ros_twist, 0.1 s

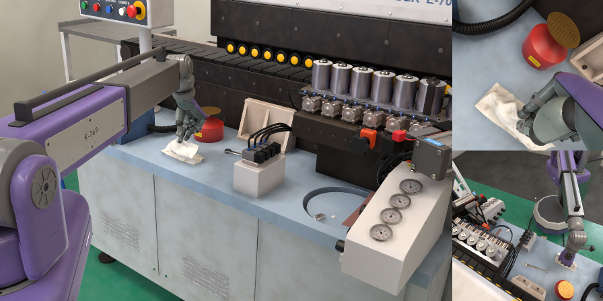R 327 767 95, -26 -27 -93, 63 68 -37, 0, tips 15 41 123, 23 51 120, 6 50 124, -8 29 64, -17 31 57. Camera 297 -590 669, 11 90 -41, 99 -11 2

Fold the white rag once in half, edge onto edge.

twist: {linear: {x: -0.005, y: -0.004, z: 0.010}, angular: {x: 0.00, y: 0.00, z: 0.00}}
gripper: {position: 0.000}
thumb: {thumb_x: 0.000, thumb_y: 0.000, thumb_z: 0.000}
index: {index_x: 0.000, index_y: 0.000, index_z: 0.000}
middle: {middle_x: 0.000, middle_y: 0.000, middle_z: 0.000}
ring: {ring_x: 0.000, ring_y: 0.000, ring_z: 0.000}
little: {little_x: 0.000, little_y: 0.000, little_z: 0.000}
